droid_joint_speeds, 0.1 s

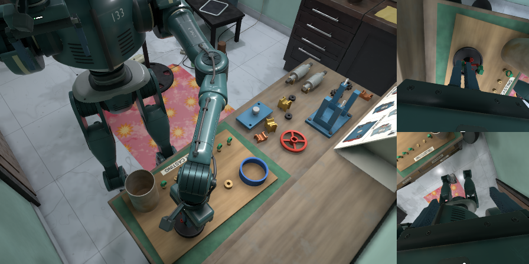R joints 136 37 -82 119 -40 101 -91, 246 -109 420, 0 0 -100, 0 -100 0, 110. L joints 86 4 -95 41 96 -79 -41, 614 43 108, 2 -10 -99, -97 -22 0, 8. Torso joints 435. Base. Camera 842 -41 808, -54 26 -80, 43 90 1

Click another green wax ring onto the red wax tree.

[0.00, 0.00, 0.00, 0.00, 0.00, 0.00, 0.00, 0.00, -0.02, 0.00, 0.00, -0.01, -0.01, 0.01, -0.01, 0.94, 0.000, 0.000, 0.000, 0.00]
